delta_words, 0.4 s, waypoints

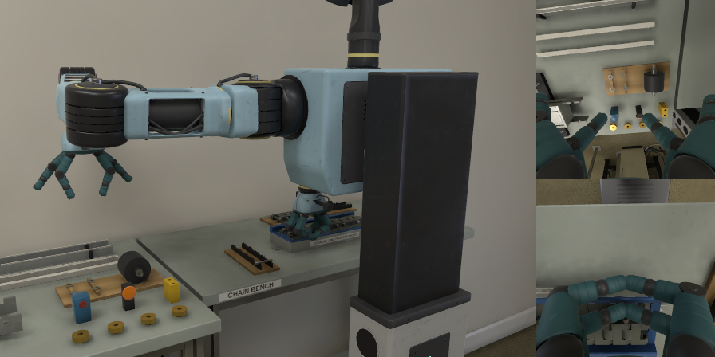R 109 452 1286, 0 100 0, -85 0 -52, 0, tips 19 -5 108, 19 5 108, -19 5 108, -19 -5 108. L -384 263 1068, 0 100 0, 90 0 43, 112, tips 19 92 115, 19 -92 115, -19 -32 131, -19 31 132. Base. Camera 483, 0 22 98, 100 -1 0

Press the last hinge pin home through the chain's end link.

R right 1 up 11 near 2 tipaway 0t500493500i500505500m500506500r500494500 L right 0t500500500i500500500m500500500r500500500 B500500500
